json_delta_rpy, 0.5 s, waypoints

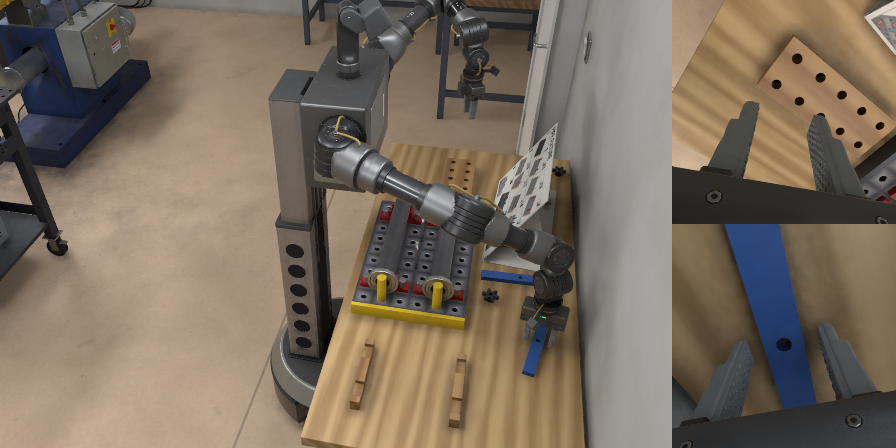R 639 -389 873, 0 0 -100, -98 20 0, 52. L 376 383 1083, 0 0 -100, 42 -91 0, 39. Base. Camera 431 -1623 2238, -20 74 -64, 97 23 -3

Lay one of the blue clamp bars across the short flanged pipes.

{"right": {"position": {"x": -0.1, "y": -0.7, "z": -7.9}, "rotation": {"roll": 0.0, "pitch": -0.1, "yaw": 0.0}, "grip": 0.11}, "left": {"position": {"x": -0.2, "y": 0.0, "z": 0.1}}, "base": {"forward": 0.1, "left": 0.0, "turn_left": 0.0}}
